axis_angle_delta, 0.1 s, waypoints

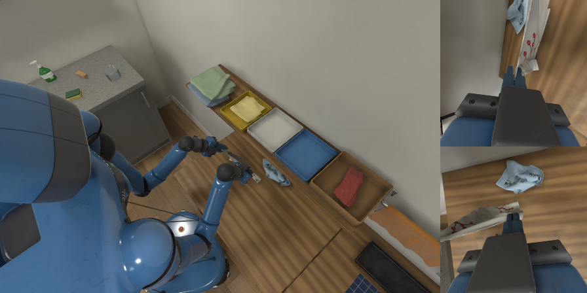R 531 -74 184, 58 0 -82, 1 -100 0, 2. L 528 112 186, 72 -25 -65, -67 -1 -74, 6. Base. Camera 205 -392 1138, 28 47 -84, 78 -62 -9

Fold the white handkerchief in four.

right position: -3.1 -0.1 -2.2; rotation: 0.00 1.00 0.00 2.6; gripper: 0.0
left position: -3.1 -0.1 -2.1; rotation: 0.04 -0.98 -0.18 2.4; gripper: 0.2
base: 0.0 0.0 0.0
